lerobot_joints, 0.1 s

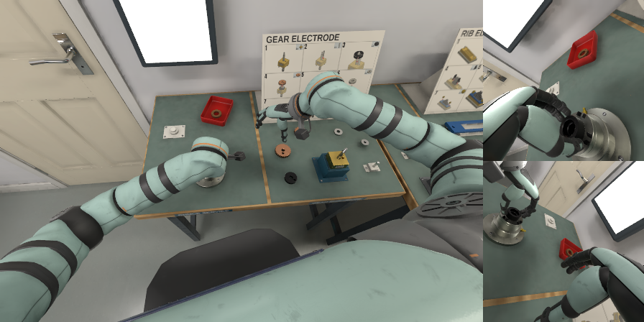R joints 24 62 -25 126 79 -78 39, 415 -224 973, 0 0 -100, 82 57 0, 76, tips 13 -5 105, 20 84 105, 5 84 106. L joints 47 13 -62 104 54 -132 132, 416 -18 902, 3 1 -100, -98 -20 -3, 35, tips 12 -15 105, 20 -63 106, 5 -63 105. Torso joints 312. Base. Head -17 56. Camera 90 -23 1426, 48 -16 -86, -30 -96 2
{"right_j1.pos": 24.3, "right_j2.pos": 62.2, "right_j3.pos": -25.3, "right_j4.pos": 125.7, "right_j5.pos": 79.1, "right_j6.pos": -78.4, "right_j7.pos": 39.5, "right_grip.pos": 95, "right_thumb_x.pos": 12.9, "right_thumb_y.pos": -5.1, "right_thumb_z.pos": 104.8, "right_index_x.pos": 20.5, "right_index_y.pos": 83.9, "right_index_z.pos": 105.3, "right_middle_x.pos": 5.3, "right_middle_y.pos": 84.0, "right_middle_z.pos": 105.7, "left_j1.pos": 46.7, "left_j2.pos": 13.3, "left_j3.pos": -62.0, "left_j4.pos": 103.6, "left_j5.pos": 53.8, "left_j6.pos": -132.0, "left_j7.pos": 132.2, "left_grip.pos": 43, "left_thumb_x.pos": 12.3, "left_thumb_y.pos": -15.4, "left_thumb_z.pos": 104.9, "left_index_x.pos": 20.2, "left_index_y.pos": -62.7, "left_index_z.pos": 105.6, "left_middle_x.pos": 5.4, "left_middle_y.pos": -63.4, "left_middle_z.pos": 105.3, "t1.pos": 312.4, "forward.pos": 0.0, "left.pos": 0.0, "turn_left.pos": 0.0, "pan.pos": -17.2, "tilt.pos": 56.0}

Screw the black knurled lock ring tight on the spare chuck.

{"right_j1.pos": 24.4, "right_j2.pos": 62.2, "right_j3.pos": -25.3, "right_j4.pos": 125.7, "right_j5.pos": 79.1, "right_j6.pos": -78.4, "right_j7.pos": 39.5, "right_grip.pos": 95, "right_thumb_x.pos": 12.9, "right_thumb_y.pos": -5.2, "right_thumb_z.pos": 104.8, "right_index_x.pos": 20.4, "right_index_y.pos": 83.9, "right_index_z.pos": 105.3, "right_middle_x.pos": 5.2, "right_middle_y.pos": 84.6, "right_middle_z.pos": 105.6, "left_j1.pos": 46.9, "left_j2.pos": 13.6, "left_j3.pos": -62.2, "left_j4.pos": 103.7, "left_j5.pos": 53.7, "left_j6.pos": -131.0, "left_j7.pos": 131.5, "left_grip.pos": 34, "left_thumb_x.pos": 12.3, "left_thumb_y.pos": -17.6, "left_thumb_z.pos": 104.4, "left_index_x.pos": 20.2, "left_index_y.pos": -56.9, "left_index_z.pos": 105.6, "left_middle_x.pos": 5.4, "left_middle_y.pos": -58.5, "left_middle_z.pos": 105.2, "t1.pos": 312.4, "forward.pos": 0.0, "left.pos": -0.1, "turn_left.pos": 0.0, "pan.pos": -17.1, "tilt.pos": 56.0}
